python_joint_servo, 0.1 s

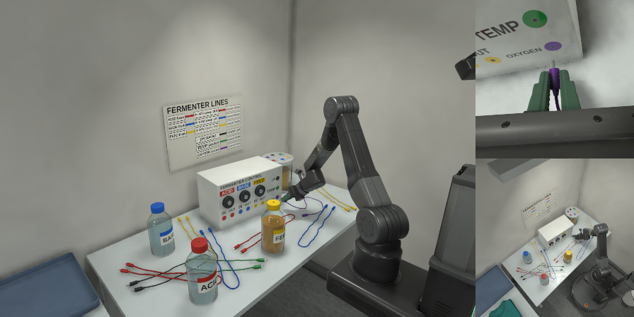R joints 28 48 92 92 25 -98, 599 -179 833, 72 10 -69, -11 -96 -25, 12. Torso joints 430. Base. Camera -231 882 1537, 70 -63 -33, -67 -74 -3
arm.servo_j([0.490, 0.830, 1.614, 1.600, 0.438, -1.705])
arm.gripper.move(0.012)
torso.move(0.430)
base.move(0.000, 0.000, 0.000)

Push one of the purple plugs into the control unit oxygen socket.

arm.servo_j([0.487, 0.833, 1.605, 1.590, 0.436, -1.691])
arm.gripper.move(0.000)
